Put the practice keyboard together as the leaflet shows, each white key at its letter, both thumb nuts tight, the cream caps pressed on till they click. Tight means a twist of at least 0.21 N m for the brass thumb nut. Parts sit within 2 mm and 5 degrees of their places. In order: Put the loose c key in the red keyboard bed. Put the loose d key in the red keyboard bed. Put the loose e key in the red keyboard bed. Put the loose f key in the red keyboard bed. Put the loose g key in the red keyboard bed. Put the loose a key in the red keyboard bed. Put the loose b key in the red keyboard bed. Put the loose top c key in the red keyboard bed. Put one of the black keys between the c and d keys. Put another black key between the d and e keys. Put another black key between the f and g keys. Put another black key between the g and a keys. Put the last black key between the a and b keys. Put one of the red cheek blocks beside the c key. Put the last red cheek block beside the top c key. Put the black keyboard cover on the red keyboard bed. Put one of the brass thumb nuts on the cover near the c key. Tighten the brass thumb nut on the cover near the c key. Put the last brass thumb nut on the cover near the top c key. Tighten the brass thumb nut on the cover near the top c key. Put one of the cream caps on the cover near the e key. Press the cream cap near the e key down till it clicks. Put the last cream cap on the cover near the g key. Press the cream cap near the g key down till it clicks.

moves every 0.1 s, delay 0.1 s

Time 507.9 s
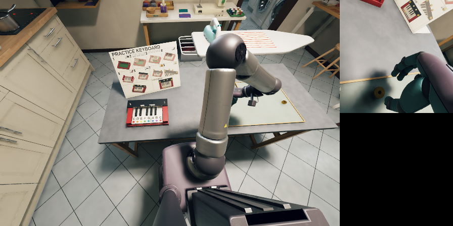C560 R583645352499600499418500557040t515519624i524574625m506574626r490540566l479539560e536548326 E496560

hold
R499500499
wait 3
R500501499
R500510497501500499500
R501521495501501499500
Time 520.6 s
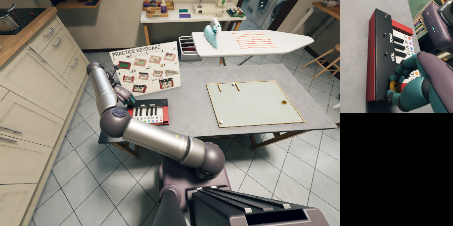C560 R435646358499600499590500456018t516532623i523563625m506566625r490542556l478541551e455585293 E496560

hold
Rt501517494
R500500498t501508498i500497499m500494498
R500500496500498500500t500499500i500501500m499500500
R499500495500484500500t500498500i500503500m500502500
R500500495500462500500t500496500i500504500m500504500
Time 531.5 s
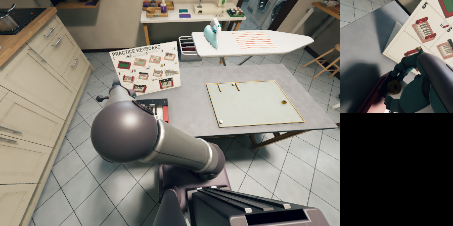C559 R435647357501600497474503597040t516520624i523574625m506574625r490540566l479539559e483542272 E496560

R500497499501464502500e545485552
R500497500501466502500
R500496500501466502500e546496554
R500496500500465502500e545501553
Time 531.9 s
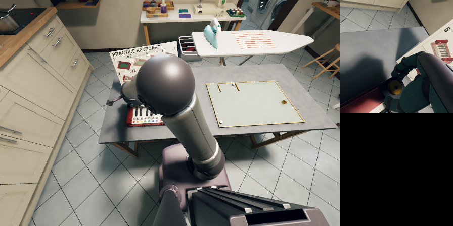C560 R435647356501600498435502576040t516520624i523574625m506574625r490540566l479539559e498536289 E496560

R500496500500464502500e541506549
R500497499500462502500e538511549
R500497499500453502500
R499497499500443502500
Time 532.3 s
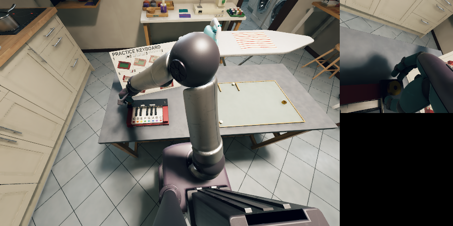C560 R435647356501600499411501545040t516520624i523574625m506574625r490540566l479539559e511537304 E496560

R500496500499434503500
R501497501499430503500e509541556
R502497501499429503500
R502498500499429502500
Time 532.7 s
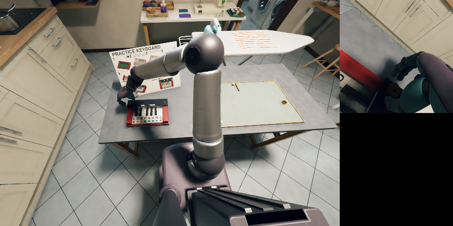C560 R434647356500600500405500468040t516520624i523574625m506574625r490540566l479539559e520550327 E496560

R502498499499429501500
R503499500500429501500
R503499500500429501500
R503499500500429500500
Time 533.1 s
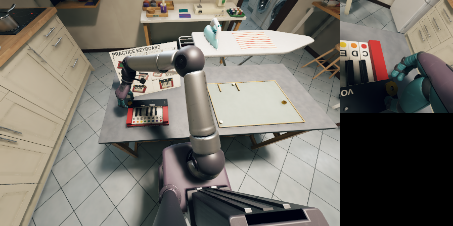C560 R434647356499600500457499410040t516520624i523574625m506574625r490540566l479539559e510565337 E496560

R502499500500429500500
R502499499500433499500t499505500i500494500m500494500
R501499499500453499500t499511500i500488500m500488500
R502499499500476499500
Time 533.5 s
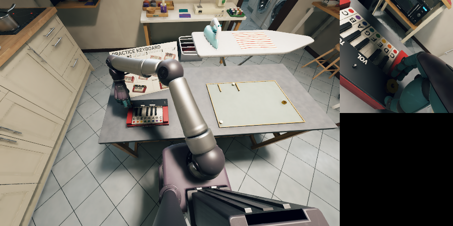C560 R435647356498600499533500406034t515522624i524571625m506571625r490540566l479539559e495576336 E496560

R502499500t501507499i500497499m500497499
R502499500500499499500t502517495i499492497m500494497r500500498l500500498
Rt504527489i498486495m499490494r500500497l501500497
R501499499500502499500t504527489i498485495m499489495r500500497
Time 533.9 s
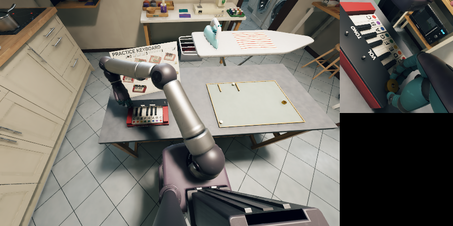C560 R435647356499600499545500411019t514530623i524565625m506562624r490540565l478539558e493577336 E496560

R501498498500509500500t504527490i498483495m499489496r500500497l501501497
R502498498500519500500t504526490m500490497r500500497
R502498498500532500500t504525491i497485495m500492497r500500497l500500498
R501499499500543500500t504522492i497488496m500494497r500500497l500500498e528483505
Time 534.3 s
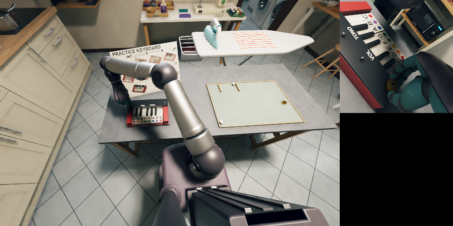C560 R435647356500600499534500406017t513531623i525564625m506560624r490540561l479540555e496575337 E496560

R501499499499551500500t505518494i498491497m500495498l500500498
R501499499499554500500t505516495i499492497m500497499r500501498l500501498
R500499498499556500500t505514496m500498499r500501498l500501498
R500499498499556500500t505513496i498493498
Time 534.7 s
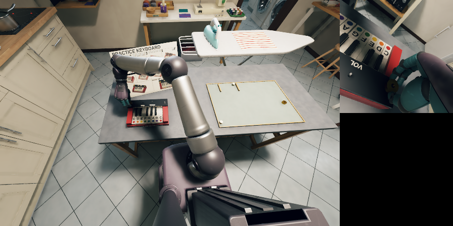C560 R435647356500600500479499402017t513530623i524564625m506561624r490540558l479541552e508567337 E496560

R500499497499556500500r499501499l500501499
R500499497499556500500t505516495i498493498
R500499497499556500500t505518495i499492498r500502499
R500499497499556500500t505520494m500497499
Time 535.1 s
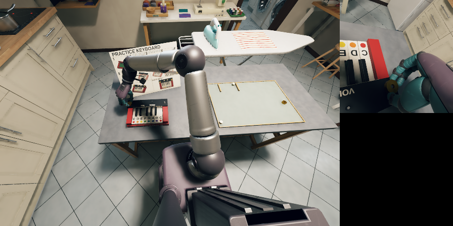C560 R434647356500600499431500428018t513528624i523563625m506560623r490541557l478542551e516558333 E496560

R500499497500555500500t505521494i499492498e509464464
R500499497500555500500t506520494
R500499497500555500500
R500500497500555500500t507519495i499494498m500498500
